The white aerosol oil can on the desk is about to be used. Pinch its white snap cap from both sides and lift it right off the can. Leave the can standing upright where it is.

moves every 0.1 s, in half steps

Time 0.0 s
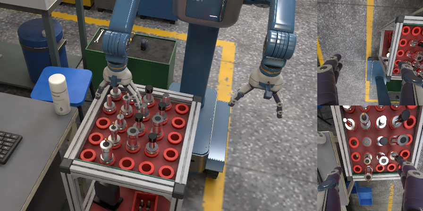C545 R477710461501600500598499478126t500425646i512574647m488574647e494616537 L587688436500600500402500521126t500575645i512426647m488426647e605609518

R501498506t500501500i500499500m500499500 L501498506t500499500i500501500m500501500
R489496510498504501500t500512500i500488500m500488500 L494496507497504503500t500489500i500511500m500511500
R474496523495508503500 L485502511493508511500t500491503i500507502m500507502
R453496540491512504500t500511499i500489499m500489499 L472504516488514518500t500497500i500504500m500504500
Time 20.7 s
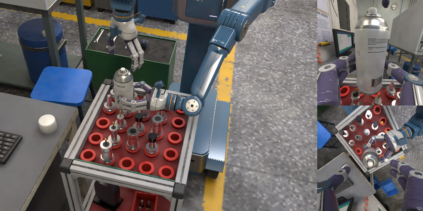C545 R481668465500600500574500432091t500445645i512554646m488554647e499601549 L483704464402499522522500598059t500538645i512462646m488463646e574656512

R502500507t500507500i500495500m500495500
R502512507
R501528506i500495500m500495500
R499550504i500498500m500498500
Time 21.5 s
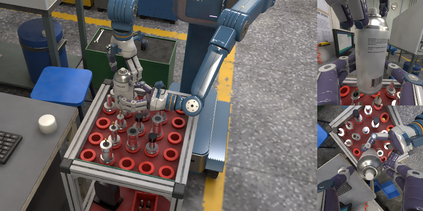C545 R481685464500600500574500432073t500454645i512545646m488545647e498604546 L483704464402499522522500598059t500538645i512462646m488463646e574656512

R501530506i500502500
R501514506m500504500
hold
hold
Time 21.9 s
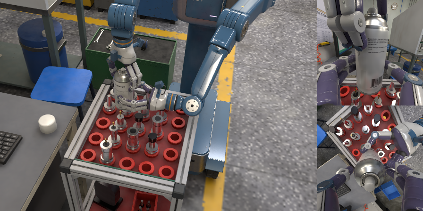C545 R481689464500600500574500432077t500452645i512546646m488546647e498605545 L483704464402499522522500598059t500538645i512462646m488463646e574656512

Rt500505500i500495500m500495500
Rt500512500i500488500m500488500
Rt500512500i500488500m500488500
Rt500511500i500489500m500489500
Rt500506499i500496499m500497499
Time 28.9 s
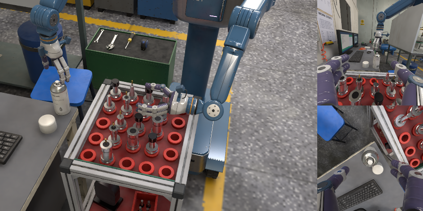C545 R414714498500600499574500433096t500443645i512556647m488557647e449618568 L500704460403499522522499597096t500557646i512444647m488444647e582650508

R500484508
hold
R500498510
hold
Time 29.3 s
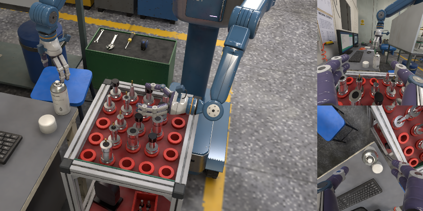C545 R414711498500600500574500433099t500441645i512557647m488558647e449617568 L500704460402499522522499598096t500557646i512444647m488444647e582650508

hold
hold
hold
hold
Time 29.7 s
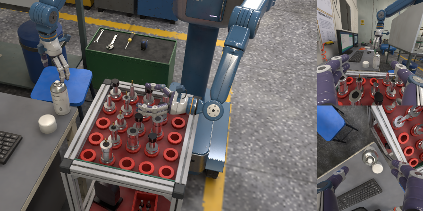C545 R414711498500600500574500433099t500441645i512557647m488558647e449617568 L500704460402499522522499598096t500557646i512444647m488444647e582650508

hold
hold
hold
hold
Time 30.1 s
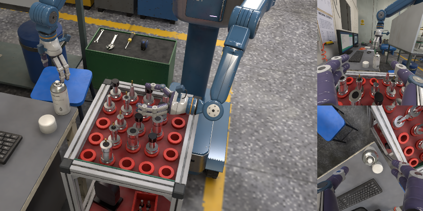C545 R414711498500600500574500433099t500441645i512557647m488558647e449617568 L500704460402499522522499598096t500557646i512444647m488444647e582650508

done
